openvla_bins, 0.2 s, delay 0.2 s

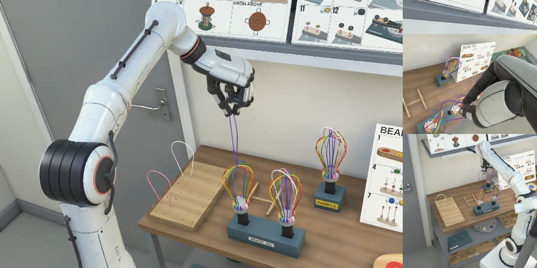R 78 -63 1221, 10 79 60, 99 -14 1, 0, tips 22 56 176, 24 75 179, 9 62 97, -14 58 86, -31 57 78. Base. Camera 1098, -14 -81 -57

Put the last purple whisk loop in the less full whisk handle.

129 137 135 128 128 128 0 128 128 128 128 128 128 128 128 128 128 128 128 128 128 128 128 128 128
